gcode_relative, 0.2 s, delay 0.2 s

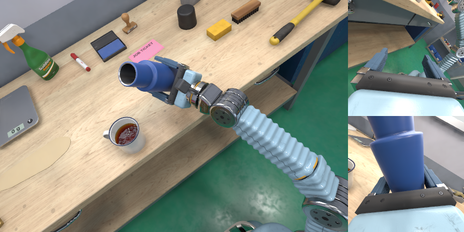R 667 -105 1034, 93 36 0, 28 -74 61, 78. L 367 300 848, 48 -80 -36, -67 -60 43, 94. Camera 268 4 1487, 49 -14 -86, -56 -81 -18

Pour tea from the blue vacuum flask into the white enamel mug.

T1 G91 G1 X-4.1 Y-11.1 Z3.9 A6.9 B3.0 C1.1 S56.0
